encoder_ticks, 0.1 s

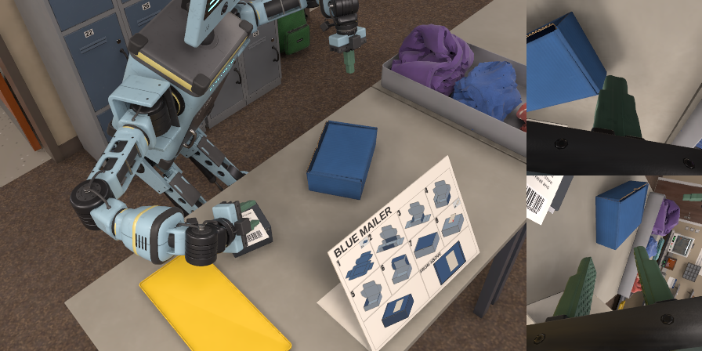R joints 119 87 -86 87 -28 84 -16, 453 -430 218, 13 88 -46, -32 47 82, 40. L joints 125 51 -74 108 -83 93 25, 512 220 219, 16 -19 -97, 55 83 -7, 0. Torso joints 366. Base. Camera 881 -1136 1188, -33 61 -72, 92 39 -9
3399,3035,1070,3033,1731,3006,1864,40,3465,2629,1205,3277,1100,3110,2338,0,366,0,0,2048

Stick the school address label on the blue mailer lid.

3367,3063,1068,2952,1804,3084,1811,40,3496,2583,1170,3267,1052,3176,2388,0,366,0,0,2048
